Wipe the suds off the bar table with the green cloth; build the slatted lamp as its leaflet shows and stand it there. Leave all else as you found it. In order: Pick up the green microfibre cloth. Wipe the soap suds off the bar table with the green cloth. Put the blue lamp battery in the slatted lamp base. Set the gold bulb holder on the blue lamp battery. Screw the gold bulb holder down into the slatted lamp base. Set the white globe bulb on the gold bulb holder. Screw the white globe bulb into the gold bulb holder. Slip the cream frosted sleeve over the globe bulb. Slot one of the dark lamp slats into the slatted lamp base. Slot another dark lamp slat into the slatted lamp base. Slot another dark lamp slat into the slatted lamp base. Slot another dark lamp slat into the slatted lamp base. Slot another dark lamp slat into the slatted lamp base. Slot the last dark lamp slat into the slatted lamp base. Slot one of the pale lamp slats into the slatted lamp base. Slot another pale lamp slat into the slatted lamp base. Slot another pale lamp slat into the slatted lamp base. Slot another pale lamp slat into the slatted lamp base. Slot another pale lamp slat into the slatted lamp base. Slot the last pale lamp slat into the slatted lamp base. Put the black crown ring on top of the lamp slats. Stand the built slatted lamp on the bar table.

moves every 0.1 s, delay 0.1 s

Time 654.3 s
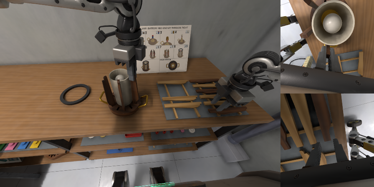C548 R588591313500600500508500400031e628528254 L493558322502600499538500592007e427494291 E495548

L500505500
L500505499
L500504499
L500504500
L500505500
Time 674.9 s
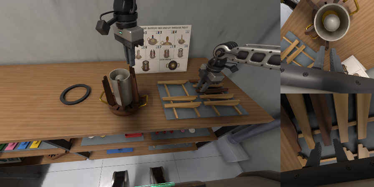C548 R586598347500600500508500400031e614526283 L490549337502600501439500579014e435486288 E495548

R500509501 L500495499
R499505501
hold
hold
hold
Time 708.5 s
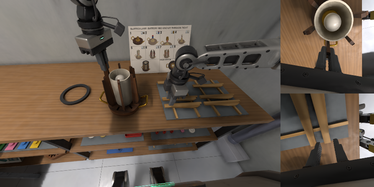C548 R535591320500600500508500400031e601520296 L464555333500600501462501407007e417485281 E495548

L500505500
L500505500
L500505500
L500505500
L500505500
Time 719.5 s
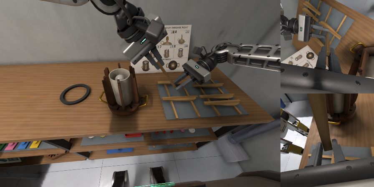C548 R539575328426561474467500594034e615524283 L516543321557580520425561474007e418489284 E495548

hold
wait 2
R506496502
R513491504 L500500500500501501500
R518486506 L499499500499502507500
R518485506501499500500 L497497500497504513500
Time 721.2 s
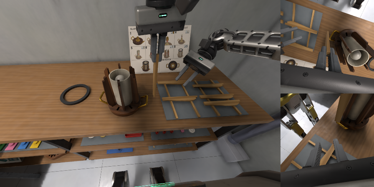C548 R543570329440567456428478566031e608521290 L512538321503600501401503487007e447483286 E495548

R496501499508484501500 L496501493500518500500
R496501498508484501500 L495501492500519500500
R497500498507484501500 L495501492500519500500
R497500499507483501500 L496501491500518500500
R497501500508484502500 L495501492500518500500
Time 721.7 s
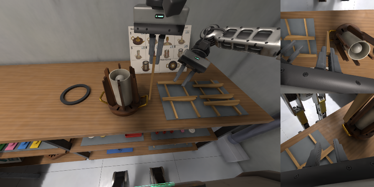C548 R542570328452572450413468538031e603520294 L510538317500600500402500520007e445484287 E495548

R497502500508484502500 L494502492500518500500
R497502499508484501500 L494501492500518500500
R497501499508484501500 L494501493500518500500
R498502500508484502500 L494501493500519500500
R499504500508484502500 L493501493500519500500
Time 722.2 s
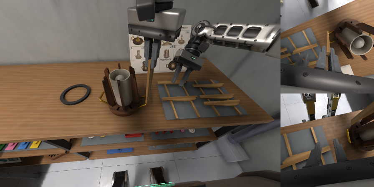C548 R540571328466578448407462504031e599520297 L507539313500600501415500552007e439486288 E495548

R499505500508483501500 L493501493500518500500
R499505500508484501500 L493501493499518500500
R498504500508484502500 L493501493499518500500
R498504500508484502500 L493501494500518500500e491501499
R498504501508484501500 L493501494500518500500
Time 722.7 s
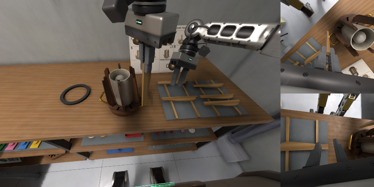C548 R539573328480586453414461467031e596519299 L503540309500600500441500581007e433488288 E495548

R498504502508484501500 L492501494500518501500
R498505502507484502500e496496502 L492501494500519501500
R498505501507484502500 L493501493500519500500
R498504501508483501500 L493501494500518500500
R498503501509484501500 L492501494500518500500
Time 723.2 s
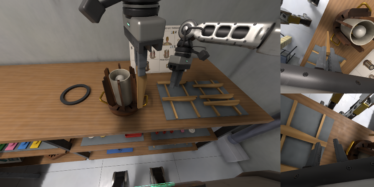C548 R539576329490591460428465440031e595518300 L499540306500600501469500595007e429489289 E495548

R498503501508484502500 L492501494500518500500
R499504502508484502500 L492501494500518500500
R498504502508484501500 L493501495500518500500
R497504501508484501500 L492500496500518500500
R497504501508484502500 L492501495500519500500
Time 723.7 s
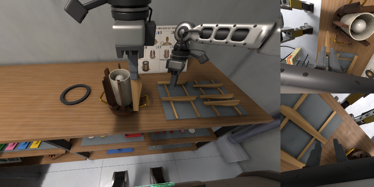C548 R537578330498597474454476414031e595518300 L495541303500600501507499600007e423493289 E495548

R497504501508484502500 L491501495500519500500
R497503502507484501500 L491501496500518501500
R497503502507484501500 L491501496500518501500
R497504502508483502500 L492502496499518500500
R497504501508484502500 L492501497499518500500e491504498
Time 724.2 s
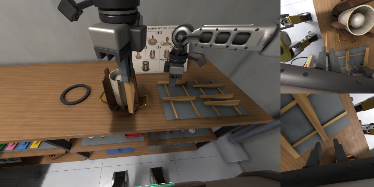C548 R536580331501599488484489402031e596518299 L490541300500600501541499591007e419497289 E495548

R497503502508484502500e503498497 L491501497500518500500
R497505502507485501500 L490501497500518500500
R498515502504491501500 L490501498500518500500
R500526500 L490501499500519500500
R501525500500500500500 L491501499500519500500
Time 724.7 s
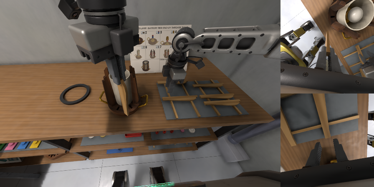C548 R534585332500600500507500400031e597520299 L485541299501600501570499572007e414500288 E495548

R500517499 L491501498500518501500
R500508500 L491501499500518501500
L491501499500518500500
L490501500500518500500
L489501500500518500500e491504497
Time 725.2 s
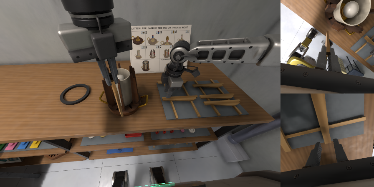C548 R534591332500600500507500400031e597522299 L480542298500600500590500543007e410504288 E495548

L490501500500518500500e490500495
L491501500500519500500e491496493
L490501501500519500500
L490500502500518500500
L490501502500518501500
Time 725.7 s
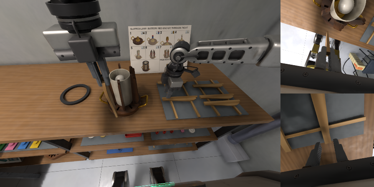C548 R535591332500600500507500400031e597522299 L475543298501600501599499513007e405504286 E495548

L491501501500518501500e493502496
L491501502500518500500e492495492
L491501503500518500500
L492501504500519500500e494502496
L494502505500518500500
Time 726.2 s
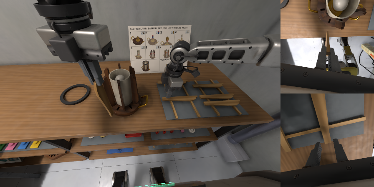C548 R535591332500600500507500400031e597522299 L470543299500600500598500479007e401505283 E495548

L498502506500510500500
L501503508500503500500
L503504509
L504504509
L504503509
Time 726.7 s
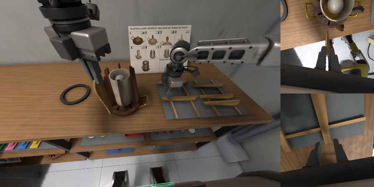C548 R535591332500600500507500400031e597522299 L469545303500600500593500463007e402507284 E495548

L504502509
L503502508
L503503507
L502502505
hold
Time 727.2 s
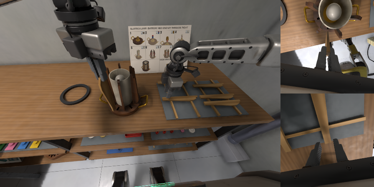C548 R535591332500600500507500400031e597522299 L471546308500600500593500463007e404508286 E495548

hold
hold
L501502503
L503504506
L504505507
L503505508
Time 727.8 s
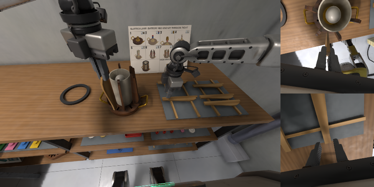C548 R535591332500600500507500400031e597522299 L472547309500600500593500463007e405508287 E495548

L503505508
L503505508
L503504506
L502504504
L501504502
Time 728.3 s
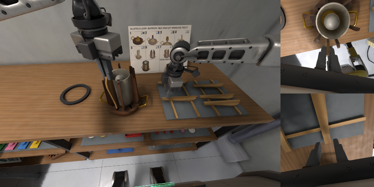C548 R535591332500600500507500400031e597522299 L473550313500600500593500463007e407510289 E495548

L500504501
hold
hold
hold
L500501499
L500502499500501501500
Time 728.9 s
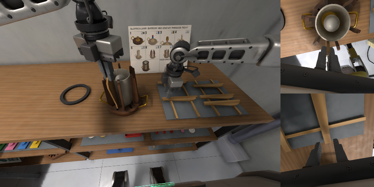C548 R535591332500600500507500400031e597522299 L473552314500600500593500463007e407511289 E495548

L499502498
L499501498
hold
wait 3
L499500499
L499501499
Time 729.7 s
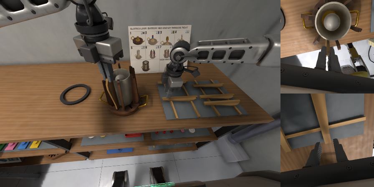C548 R535591332500600500507500400031e597522299 L473552313500600500592501462007e407511289 E495548

L500503500
L500504500
L500504500
L500504500
L500505500
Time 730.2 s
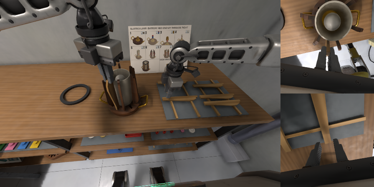C548 R535591332500600500507500400031e597522299 L473554313500600500592501462007e406512289 E495548

L500505500
L500504500
L499504500e500498499
L499505500
L500504500
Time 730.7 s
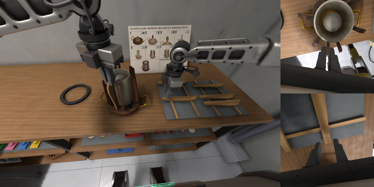C548 R535591332500600500507500400031e597522299 L473556313500600500592501462007e406512289 E495548

L500504500499500501500
L500505500
L499506500
L499505500
L499505499
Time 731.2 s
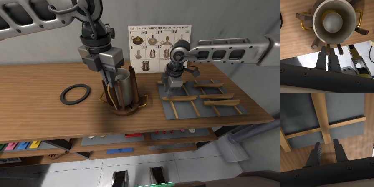C548 R534591332500600500507500400031e597522299 L473559313500600500593500462007e406513289 E495548

L500504499
L500500500
hold
hold
hold
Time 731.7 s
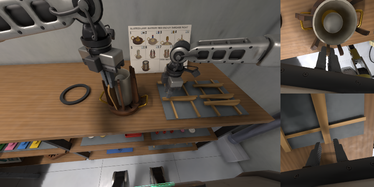C548 R535591332500600500507500400031e597522299 L473559313499600500593501462007e406513289 E495548

hold
hold
L499500499500500500514
L499500499500500500507
hold
hold
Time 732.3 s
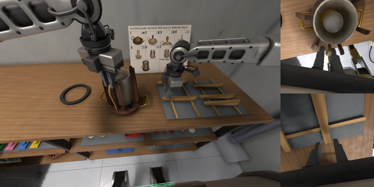C548 R535591332500600500507500400031e597522299 L473559313500600500593501462014e405513289 E495548

hold
hold
R499503500 L500495500
R498508500 L501489500
R496513500 L501482500
R496515501 L500477500
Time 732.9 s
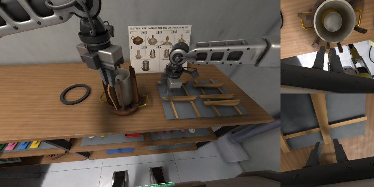C548 R533594332500600500507500400031e596523300 L473555313499600500592501462014e406511289 E495548

R497516500 L500475501
R499516500 L500477500
R500514500 L500486500
R500510500 L500495500
hold
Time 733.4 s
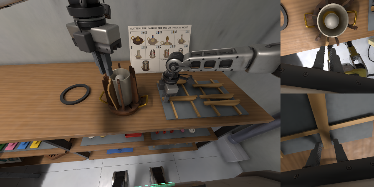C548 R533601332500600500507500400031e595526301 L473545313499600500592501462014e407507288 E495548

hold
R500500500
hold
R500500500500499500469
hold
hold
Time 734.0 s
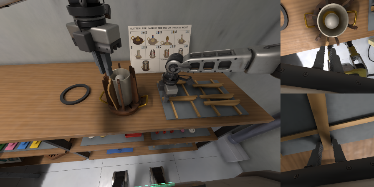C548 R533602332500600500508500400020e595527301 L473545313499600500592501462014e407507288 E495548

hold
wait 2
R501490500 L500499500500496500522
R502480500500501500500 L500497500501492501500
R502476499498505500500 L500495500501487502500e502488497
R503478498495510499500 L500495500501484503500e503480494
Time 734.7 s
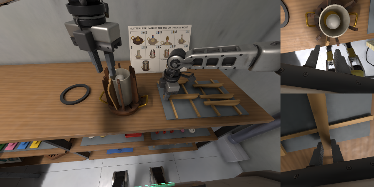C548 R533597332500600500507500400020e596525300 L473545313498600501595502470036e408507288 E495548

R504484498493514498500 L499494500501482503500
R504490498492516498500 L500494499500482503500
R504492498492516499500 L500494499500482503500
R504492498492517499500 L501494500500482503500
R504491497492517498500 L502495500500482503500e508490499
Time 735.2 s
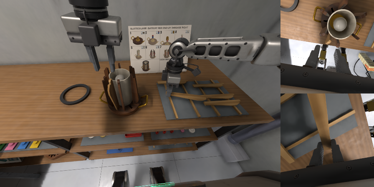C548 R535589331500599486479486403020e595522300 L473541313492600500600508503036e410499286 E495548

R503491497492517498500 L504498500500482503500
R503491497492517498500 L505498500500482503500
R504491498491517498500e499495500 L505498500499482503500
R504492498491516498500 L505498500499482503500e511490500
R504492498492516498500 L506498500499482502500e511484496
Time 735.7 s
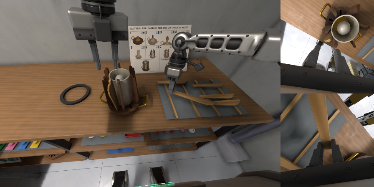C548 R537584329497596471449473418020e595521301 L475540313487599495592514537036e415495287 E495548

R504492498492517498500 L506498500499482502500
R504491498492517499500 L506498500498482503500
R503491498492517499500 L506498500498482503500
R502491498492517498500 L506498499498482502500
R502493499491517498500 L505498499498482502500e508495499
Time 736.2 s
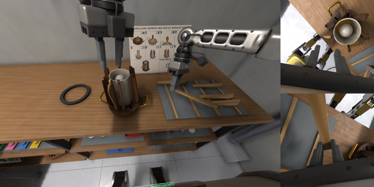C548 R539580328488590459425465444020e596521300 L478539313485598488573519565036e422490287 E495548

R501495498491517498500 L505498499498482502500
R501497498492517498500 L506498500498482502500
R500498499492517499500 L506498500497482501500
R500499499492517499500 L507499499497482501500
R500499499492516498500 L507499499497482501500
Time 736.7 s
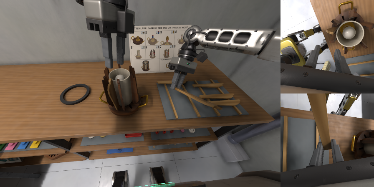C548 R540577327476584451411461477020e597521299 L481538312488597478546525585036e426489287 E495548

R500499500492516498500 L507498500498482501500
R499499500492517499500 L507498500498482501500
R499499500492517499500 L508498499497482501500e505497499
R500499500491517498500 L508498499497482501500
R500498500491517498500 L508498499497482500500
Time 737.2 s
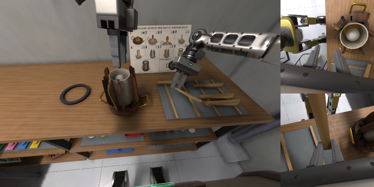C548 R539577327463577448408463512020e600523297 L485537312495595470514530594036e428488287 E495548

R500498500492517499500e507497494 L507499499497482500500
R500498500492517499500 L507498500497482500500
R500498501492517499500 L508497500497482499500
R500498501492516498500 L509498500497482499500
R500499501492516498500 L508499500497482499500e498496498
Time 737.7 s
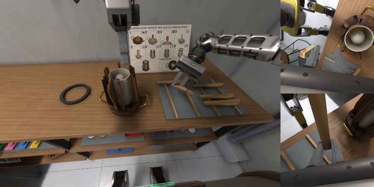C548 R539575327448570451416470546020e604523294 L490535312507593465482535592036e429487287 E495548

R500499501492517499500 L508498500497482499500
R500500500492517499500 L508497500497482499500
R500500501492517498500 L507498501497482498500
R500499501492517498500 L507498501497482498500e491502499
R500498501492517499500 L507497501498482498500
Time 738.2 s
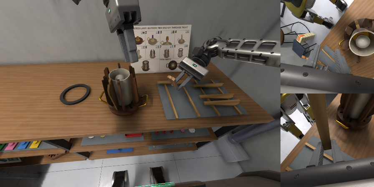C548 R539575328435565461437483576020e610524288 L494535312523591465451542576036e426487286 E495548

R500499502492517499500 L508497501498482498500
R500499502491517499500 L508498501498482498500
R500499501492516499500 L508498502498482498500
R500499501494513499500 L508498502498482498500
R500499501495509499500 L508497502498482497500
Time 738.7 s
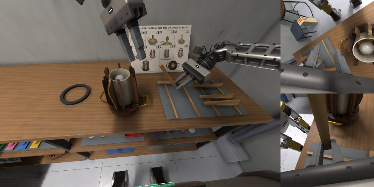C548 R539575328427562472461496592020e614524284 L498533313536589471431546556036e423486284 E495548

R500500501497505499500 L508498502498482497500
L507498503499482497500
L507498503499482497500
L508498502499482497500e495491489
L508500502499482497500
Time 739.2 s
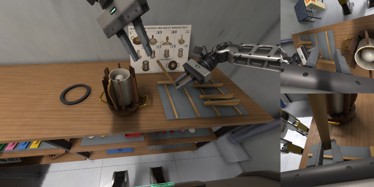C548 R539575329426562474467500594020e615524282 L502532314549586483419552529036e419483280 E495548

L508501503499482497500
L507502503500482497500
L506501503500482497500
L506501503500482497500
L506502503500482497500
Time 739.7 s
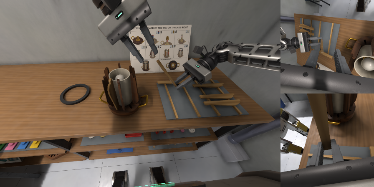C548 R539575329426562474467500594020e615524282 L507533316557582502418557497036e417477273 E495548

L506502503501482497500
L505501503501483497500
L504501502501486497500
L503501502501490498500
L502501501500495499500
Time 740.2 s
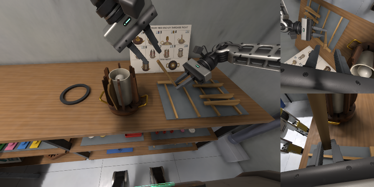C548 R539575329426562474467500594020e615524282 L509534317558579519424561476036e420471268 E495548

L500500501500498500500
hold
L500500500
L501501500
L504503503
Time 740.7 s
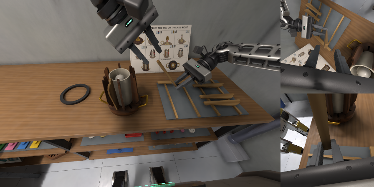C548 R539575329426562474467500594020e615524282 L509534318558579521425561474036e421470266 E495548

L507507506499500500500
L511513507
L513518507
L512517505
L509512503
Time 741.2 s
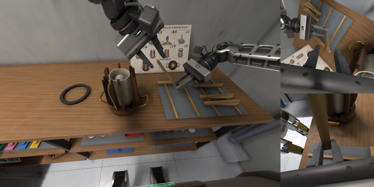C548 R539575329426562474467500594020e615524282 L514540321558579520425561474036e426472271 E495548

L504506501
L501502500
hold
hold
L500500500500501500464
hold
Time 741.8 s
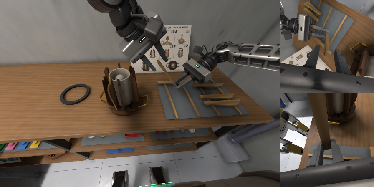C548 R539575329426562474467500594020e615524282 L516542321558579520425561474028e428472273 E495548

hold
hold
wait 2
R500500500500500500514
R500500500500500500511
hold
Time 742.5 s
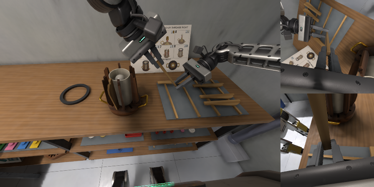C548 R539575329426562474467500594032e615524282 L516542321558579519425561474007e428473273 E495548

hold
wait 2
R506495501
R512490503 L500499501499499501500
R517486506 L500498504497497507500
R518486507501499500500 L499498507495496513500e528491496
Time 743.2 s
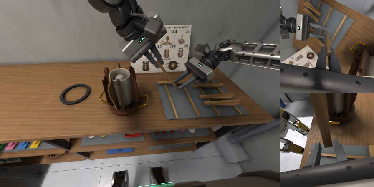C548 R543572330426562474467500594031e616523281 L516542322556580519424559473007e431472273 E495548

R511491507503493501500 L498497509493495515500
R501497506506487501500 L497496509493495516500
R495500506508484501500 L496496509493495516500
R496500505508483501500 L496496508493494516500
R497500505508483502500 L497495507493494516500
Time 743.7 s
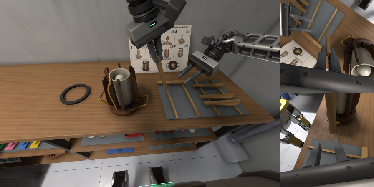C548 R546569333430563466450490586031e611523287 L514540326529595512414531459007e448470273 E495548

R496500506508484502500 L497495508493495515500e527513512
R496501506508484501500 L496495509493495515500e524518516
R496501506508484501500 L496496509493494515500e524521517
R496501506508484501500 L496498512496492509500
R497501506508484502500 L494500518499490503500e505518514
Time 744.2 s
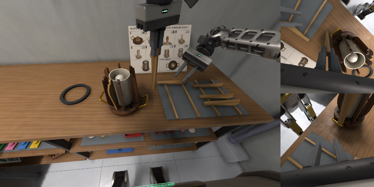C548 R544569336441567456426477564031e602523295 L513538331501600500415501448007e461479281 E495548

R497501506508484502500 L488501525500489500500e497521518
R497501507507484501500 L485502530500488500500e497524519
R497501507508484501500 L482502530500488500500
R497501507508484501500 L479503527500488500500e497520514
R497501506508484501500 L475502525501488500500
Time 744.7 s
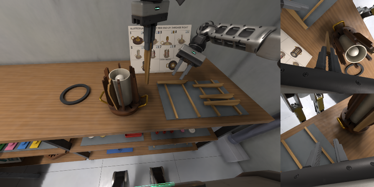C548 R542570340453573450412467534031e593522302 L505538345500600499428500430007e460491289 E495548

R497501506508483501500 L472502523501488500500
R498501507508483502500 L470501518500488500500
R498500507508484502500 L469502515500489500500
R497501507508484501500 L467503512500489500500
R497501508508484501500 L466503509500488501500
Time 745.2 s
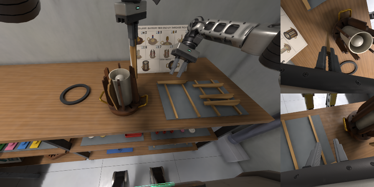C548 R541570343467579449408461500031e585522306 L489540355501600500445500416007e453494293 E495548

R497502508508484501500 L465501505500488501500
R497504507508484502500 L466500500500488500500
R497505506508484502500 L466501495500488500500
R498505507508484501500 L466503491500489500500
R498504508508484501500 L468502486500489500500e460491489
